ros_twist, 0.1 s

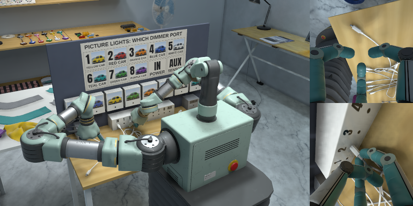R 624 -11 36, 64 7 -76, -76 13 -63, 15, tips 0 28 102, 9 0 145, -9 0 146. L 407 304 108, 0 0 -100, 97 26 0, 28, tips 0 22 133, 19 -11 132, -19 -11 132. Base. Camera -667 623 924, 76 -45 -47, -51 -86 0

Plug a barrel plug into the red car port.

right_twist: {linear: {x: 0.000, y: 0.000, z: 0.000}, angular: {x: 0.00, y: 0.00, z: 0.00}}
right_gripper: {position: 0.011}
right_thumb: {thumb_x: 0.000, thumb_y: 0.000, thumb_z: 0.000}
right_index: {index_x: 0.000, index_y: 0.000, index_z: 0.000}
right_middle: {middle_x: 0.000, middle_y: 0.000, middle_z: 0.000}
left_twist: {linear: {x: 0.000, y: 0.000, z: 0.000}, angular: {x: 0.00, y: 0.00, z: 0.00}}
left_gripper: {position: 0.028}
left_thumb: {thumb_x: 0.000, thumb_y: 0.000, thumb_z: 0.000}
left_index: {index_x: 0.000, index_y: 0.000, index_z: 0.000}
left_middle: {middle_x: 0.000, middle_y: 0.000, middle_z: 0.000}
cmd_vel: {linear: {x: 0.000, y: 0.000}, angular: {z: 0.00}}
